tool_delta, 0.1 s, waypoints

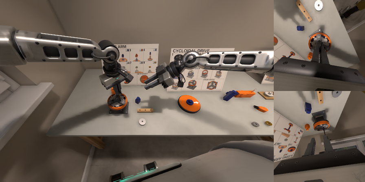R 52 323 328, -77 64 1, -1 0 -100, 28. L -96 353 305, 1 100 0, -75 0 -66, 5. Base. Head -14 49. Camera 530, 0 75 66, 100 0 0

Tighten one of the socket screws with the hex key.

R500499500500501499500 L500500501500500554496 B500500500 E502500
